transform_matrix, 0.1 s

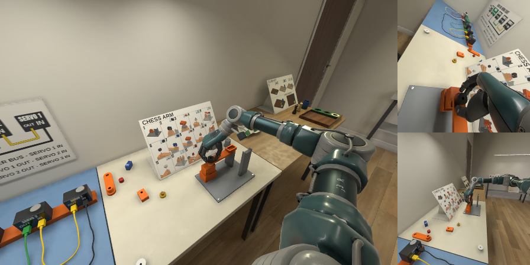R 442 -461 905, 0 -1 -100, 58 81 -1, 32, tips 15 24 124, 24 70 125, 6 70 125, -10 41 66, -22 39 59. Base. Head -44 33. Camera 115 -68 1370, 60 -58 -54, -70 -72 0
matrix: -0.812 0.584 -0.002 0.442 0.584 0.812 -0.009 -0.461 -0.003 -0.008 -1.000 0.905; gripper: 0.032; thumb: 0.015 0.024 0.124; index: 0.024 0.070 0.125; middle: 0.006 0.070 0.125; ring: -0.010 0.041 0.066; little: -0.022 0.039 0.059
base: 0.000 0.000 0.000
head: -0.769 0.570

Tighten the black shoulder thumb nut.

matrix: -0.990 0.143 0.001 0.443 0.143 0.990 -0.008 -0.461 -0.002 -0.008 -1.000 0.905; gripper: 0.031; thumb: 0.015 0.023 0.124
head: -0.768 0.570
